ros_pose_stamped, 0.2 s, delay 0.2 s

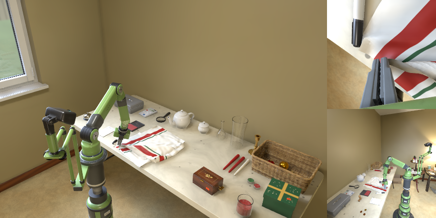R 102 354 19, -27 13 -95, 96 2 -27, 2. Camera 363 -1301 1153, 3 89 -45, 100 -4 0
pose: {position: {x: 0.1017, y: 0.3540, z: 0.0193}, orientation: {x: -0.699, y: -0.699, z: 0.052, w: 0.143}}
gripper: {position: 0.0017}

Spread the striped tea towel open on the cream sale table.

pose: {position: {x: 0.0851, y: 0.3718, z: 0.0032}, orientation: {x: -0.691, y: -0.693, z: 0.066, w: 0.195}}
gripper: {position: 0.0027}
